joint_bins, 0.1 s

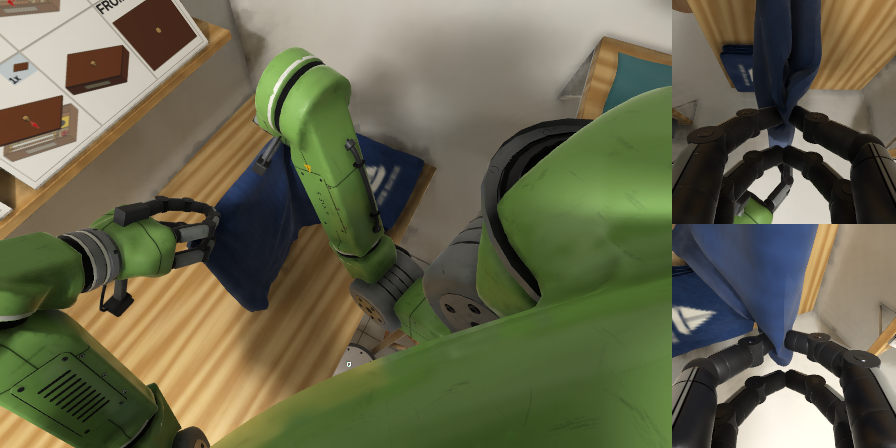R joints -14 -21 68 108 94 157 82, 482 -166 1207, 64 -12 -76, 68 55 49, 2, tips 19 -11 146, 18 7 144, -18 6 144, -18 -5 143. L joints -8 -38 74 117 152 152 2, 374 22 1211, 39 -59 -70, 85 53 3, 1, tips 19 9 145, 18 -8 145, -18 -6 144, -18 5 144. Torso joints 796. Base. Camera 86 -33 1623, 40 -24 -89, -51 -86 0

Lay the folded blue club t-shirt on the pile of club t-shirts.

134 134 128 119 139 121 132 0 128 128 128 128 128 128 128 128 128 128 128 128 121 137 127 119 124 123 132 0 128 128 128 128 128 128 128 128 128 128 128 128 129 128 128 128
